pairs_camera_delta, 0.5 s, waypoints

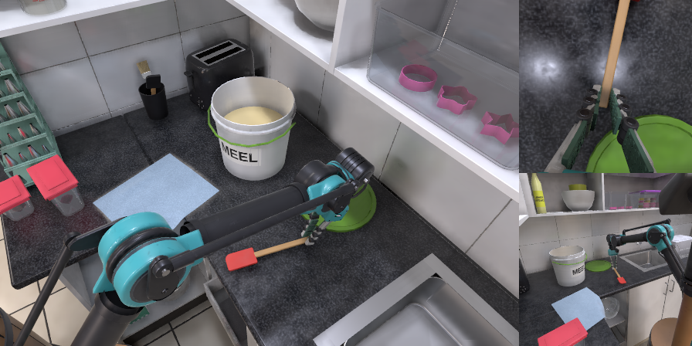R 137 172 956, -30 72 63, -32 -70 64, 15. Camera 1741, 0 -68 -73

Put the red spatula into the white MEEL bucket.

position x=-1 y=-11 z=-11 grip=-14
